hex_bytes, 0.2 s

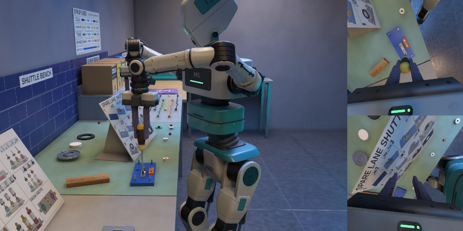R -182 316 1541, 0 100 -1, 96 0 28, 54. L -124 379 1206, 0 100 0, 95 0 -32, 29. Base. Camera 565, 0 24 97, 100 1 0

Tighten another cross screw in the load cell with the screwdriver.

8008008008008008009347FF7FE8018017FED7FFFF800800800
